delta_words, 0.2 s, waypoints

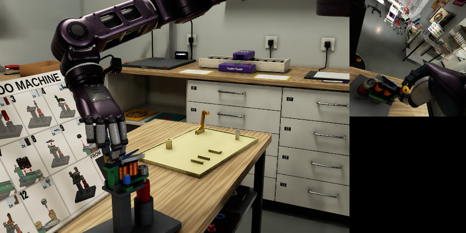R -107 231 602, 0 100 0, 58 0 -81, 15, tips 13 25 104, 20 52 105, 6 53 105, -8 34 55, -18 33 50. Base. Camera 402, 0 27 96, 100 0 0

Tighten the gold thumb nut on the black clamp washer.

R right 0 tipaway 0 close 15t501514495i499493498m499492497r500500497l501500498 B500500500
